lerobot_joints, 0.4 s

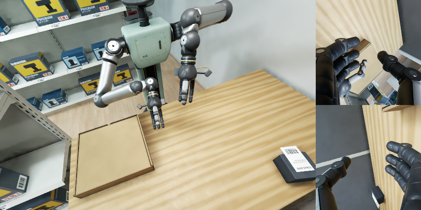R joints 44 36 -51 125 -28 -93 -88, 627 -155 201, 89 -19 -41, -40 9 -91, 59, tips 0 -39 145, 23 38 147, 0 37 146, -23 37 146. L joints 119 19 -93 86 -69 6 -52, 656 -22 352, 47 -32 -82, 67 -47 57, 30, tips 0 25 145, 23 -23 146, 0 -23 146, -23 -23 146. Torso joints 695. Base. Camera 1030 -226 805, -65 14 -74, 34 93 -12
{"right_j1.pos": 44.1, "right_j2.pos": 36.3, "right_j3.pos": -50.7, "right_j4.pos": 125.0, "right_j5.pos": -27.9, "right_j6.pos": -93.5, "right_j7.pos": -88.1, "right_grip.pos": 47, "right_thumb_x.pos": 0.0, "right_thumb_y.pos": -39.1, "right_thumb_z.pos": 144.6, "right_index_x.pos": 23.0, "right_index_y.pos": 37.9, "right_index_z.pos": 146.6, "right_middle_x.pos": 0.0, "right_middle_y.pos": 37.4, "right_middle_z.pos": 146.3, "right_ring_x.pos": -23.0, "right_ring_y.pos": 37.3, "right_ring_z.pos": 146.3, "left_j1.pos": 118.9, "left_j2.pos": 19.4, "left_j3.pos": -93.3, "left_j4.pos": 86.3, "left_j5.pos": -68.9, "left_j6.pos": 6.2, "left_j7.pos": -52.1, "left_grip.pos": 24, "left_thumb_x.pos": 0.0, "left_thumb_y.pos": 24.8, "left_thumb_z.pos": 145.2, "left_index_x.pos": 23.0, "left_index_y.pos": -22.9, "left_index_z.pos": 146.4, "left_middle_x.pos": 0.0, "left_middle_y.pos": -23.1, "left_middle_z.pos": 146.4, "left_ring_x.pos": -23.0, "left_ring_y.pos": -22.5, "left_ring_z.pos": 146.4, "t1.pos": 695.0, "forward.pos": 0.0, "left.pos": 0.0, "turn_left.pos": 0.0}

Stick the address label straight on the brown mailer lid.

{"right_j1.pos": 44.0, "right_j2.pos": 36.5, "right_j3.pos": -50.6, "right_j4.pos": 125.0, "right_j5.pos": -27.9, "right_j6.pos": -93.4, "right_j7.pos": -88.1, "right_grip.pos": 47, "right_thumb_x.pos": 0.0, "right_thumb_y.pos": -39.5, "right_thumb_z.pos": 144.6, "right_index_x.pos": 23.0, "right_index_y.pos": 37.8, "right_index_z.pos": 146.6, "right_middle_x.pos": 0.0, "right_middle_y.pos": 37.7, "right_middle_z.pos": 146.4, "right_ring_x.pos": -23.0, "right_ring_y.pos": 37.7, "right_ring_z.pos": 146.4, "left_j1.pos": 118.9, "left_j2.pos": 19.3, "left_j3.pos": -93.3, "left_j4.pos": 86.2, "left_j5.pos": -68.9, "left_j6.pos": 6.2, "left_j7.pos": -52.1, "left_grip.pos": 24, "left_thumb_x.pos": 0.0, "left_thumb_y.pos": 24.8, "left_thumb_z.pos": 145.3, "left_index_x.pos": 23.0, "left_index_y.pos": -23.0, "left_index_z.pos": 146.4, "left_middle_x.pos": 0.0, "left_middle_y.pos": -23.2, "left_middle_z.pos": 146.4, "left_ring_x.pos": -23.0, "left_ring_y.pos": -22.7, "left_ring_z.pos": 146.4, "t1.pos": 695.0, "forward.pos": 30.6, "left.pos": 118.7, "turn_left.pos": -0.1}
